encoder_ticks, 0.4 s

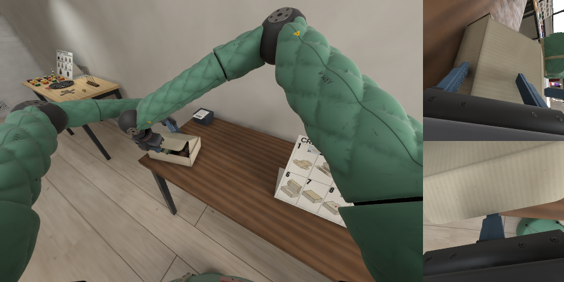R joints 111 -3 -114 105 -92 70 -58, 614 256 154, 30 -8 -95, -25 -97 0, 0. L joints 88 38 -109 70 -29 95 -60, 809 212 107, -67 -56 -49, -67 18 72, 90. Torso joints 662. Base. Head 0 41. Camera 150 5 628, 74 0 -67, 0 -100 0
3308,2008,752,3239,998,2847,1384,0,3049,2476,810,2850,1720,3130,1363,90,662,0,0,2048,2048,2518

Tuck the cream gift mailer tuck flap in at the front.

3325,2020,771,3238,1020,2862,1364,0,3048,2476,810,2850,1720,3130,1363,90,662,0,0,2048,2048,2518
